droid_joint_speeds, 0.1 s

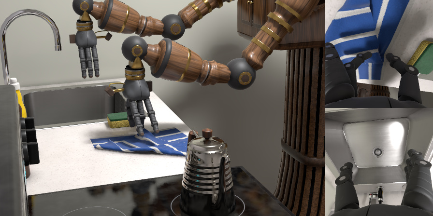R joints 52 0 61 0 -112 -90, 699 -237 130, 0 0 -100, 0 100 0, 126, tips 0 -75 145, 23 74 147, 0 74 147, -23 74 147. L joints 32 -5 81 -4 -111 101, 620 196 43, 3 0 -100, 17 -99 1, 33, tips 0 26 145, 23 -101 131, 0 -24 147, -23 -103 129. Torso joints 857. Camera 938 1718 570, -25 -92 -29, -96 27 -3

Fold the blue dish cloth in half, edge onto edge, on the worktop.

[-0.01, 0.00, 0.02, 0.00, -0.01, 0.00, 0.00, 0.000, 0.000, 0.000, 0.000, 0.000, 0.000, 0.000, 0.000, 0.000, 0.000, 0.000, 0.000, -0.17, -0.02, 0.30, -0.06, -0.02, -0.56, 0.75, 0.000, 0.000, 0.000, 0.000, 0.000, 0.000, 0.000, 0.000, 0.000, 0.000, 0.000, 0.000, 0.000]
